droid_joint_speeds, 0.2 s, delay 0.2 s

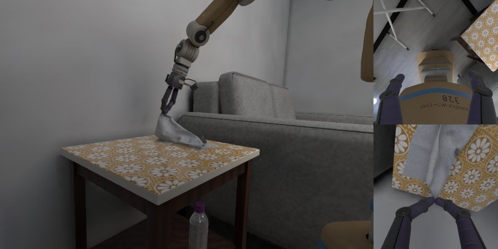R joints -24 120 -21 79 -13 23 44, 399 -682 614, 33 -8 -94, 38 93 5, 0, tips 0 -11 145, 0 5 145. L joints 169 -11 -104 83 -66 70 -79, 284 -10 919, 0 0 -100, 0 -100 0, 126, tips 0 75 146, 0 -74 147. Torso joints 209. Camera 386 98 650, -9 -99 -11, -100 9 3

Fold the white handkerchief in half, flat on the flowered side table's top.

[0.06, -0.15, -0.12, -0.21, 0.08, 0.16, -0.14, 1.00, 0.000, 0.000, 0.000, 0.000, 0.000, 0.000, 0.00, 0.00, 0.00, 0.00, 0.00, 0.00, 0.00, 0.00, 0.000, 0.000, 0.000, 0.000, 0.000, 0.000, 0.000]
